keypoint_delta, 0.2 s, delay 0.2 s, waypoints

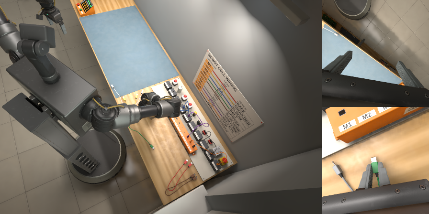R 112 1344 601, 42 90 12, 27 0 -96, 15. L -547 919 982, 0 100 0, -81 0 59, 110. Base. Camera 1360, 10 89 44, 99 -11 0

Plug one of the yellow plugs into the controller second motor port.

R498488502504501485496501513 L500500499 B501500500
